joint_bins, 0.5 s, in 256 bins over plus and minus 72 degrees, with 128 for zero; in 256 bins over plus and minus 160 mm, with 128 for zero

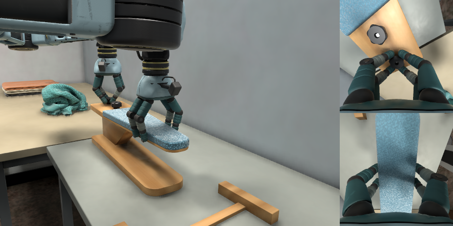R joints 87 11 -93 85 -93 86 62, 453 29 911, 0 0 -100, -97 -22 0, 62, tips 19 -38 131, 19 40 131, -19 43 131, -19 -42 131. L joints 38 79 -38 122 -97 95 -162, 389 337 932, 0 0 -100, -94 35 0, 6, tips 20 11 130, 19 -12 131, -19 -10 130, -19 12 131. Torso joints 681. Base. Camera 270 -561 1115, 34 91 -25, 94 -34 1

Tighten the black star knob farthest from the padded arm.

128 128 128 128 128 128 128 109 128 128 128 128 128 128 128 128 128 128 128 128 129 128 129 128 129 129 128 61 127 137 128 128 120 128 128 119 128 128 136 128 128 128 128 128
